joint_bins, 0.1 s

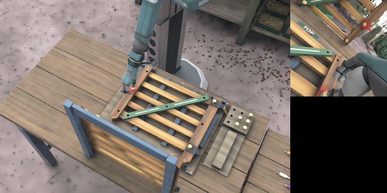R joints 80 53 104 -13 0, 178 -570 95, 0 1 -100, 18 -98 -1, 27, tips 15 26 124, 24 68 126, 6 68 125. Torso joints 797. Base. Camera 846 -1114 1397, -38 37 -85, 70 72 0

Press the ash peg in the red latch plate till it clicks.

128 132 125 127 128 72 128 128 128 128 128 128 128 128 128 128 128 128 128
